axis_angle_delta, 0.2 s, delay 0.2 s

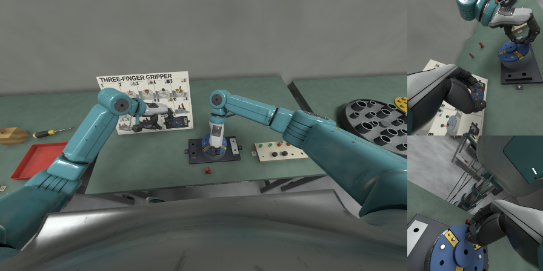R 363 -81 102, 0 0 -100, -96 29 0, 17, tips 15 31 124, 24 63 125, 7 63 125. L 466 140 171, 0 0 -100, -65 76 0, 30, tips 15 -24 124, 24 -70 125, 6 -69 125. Base. Camera 97 -4 651, 53 -4 -85, -8 -100 0

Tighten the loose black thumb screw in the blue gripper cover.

right position: -0.1 -0.1 0.1; rotation: -0.01 0.00 -1.00 49.5; gripper: 0.0; thumb: 0.1 1.6 -0.5; index: -0.1 -0.8 -0.2; middle: -0.1 -0.7 -0.3
left position: 0.0 -0.1 0.0; thumb: 0.0 0.0 0.0; index: 0.0 0.0 0.0; middle: 0.0 -0.1 0.0
